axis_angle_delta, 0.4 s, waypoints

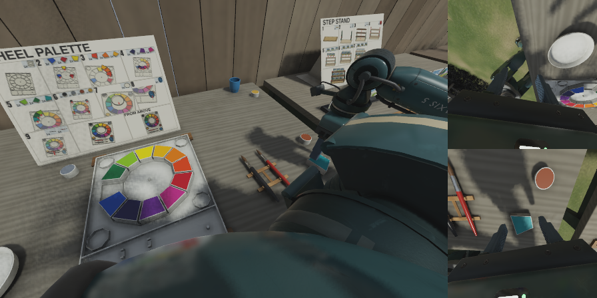R 168 -462 58, 0 0 -100, 1 -100 0, 66. L 286 326 155, -32 -20 -93, 73 -68 -10, 58. Base. Head -39 46. Camera 92 -51 383, 54 -44 -72, -63 -78 0

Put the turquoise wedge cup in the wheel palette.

right position: -1.4 0.1 -0.4; rotation: 0.29 0.41 0.87 0.2; gripper: 6.5
left position: 0.0 0.0 0.0
base: 0.0 0.0 0.0
head: 0.1 -0.1
